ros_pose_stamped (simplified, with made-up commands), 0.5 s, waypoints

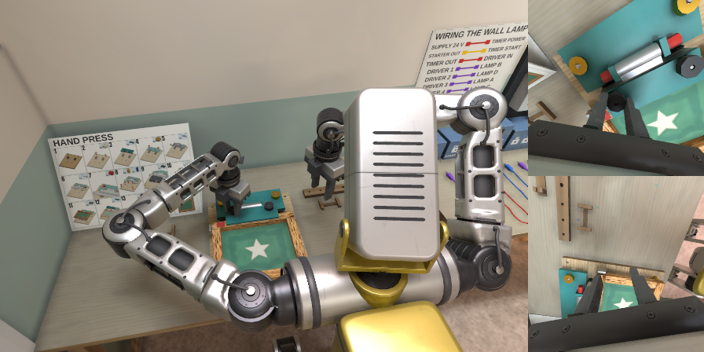R 354 -9 198, 0 0 -100, -93 -38 0, 44. L 415 238 96, -1 0 -100, -67 -75 0, 27. Base. Camera -217 229 814, 72 -10 -68, -17 -99 -3
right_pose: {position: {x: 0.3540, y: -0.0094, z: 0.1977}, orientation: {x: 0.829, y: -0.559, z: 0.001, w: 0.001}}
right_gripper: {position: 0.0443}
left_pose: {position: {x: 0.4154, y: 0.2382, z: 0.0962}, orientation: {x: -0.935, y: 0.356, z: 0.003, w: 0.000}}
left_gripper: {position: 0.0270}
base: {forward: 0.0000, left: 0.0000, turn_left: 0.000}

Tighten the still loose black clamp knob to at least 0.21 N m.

right_pose: {position: {x: 0.3402, y: 0.0092, z: 0.1771}, orientation: {x: 0.890, y: -0.457, z: 0.001, w: 0.000}}
left_pose: {position: {x: 0.4154, y: 0.2350, z: 0.0962}, orientation: {x: -0.972, y: 0.237, z: 0.003, w: -0.001}}
left_gripper: {position: 0.0420}
base: {forward: 0.0007, left: 0.0000, turn_left: 0.000}
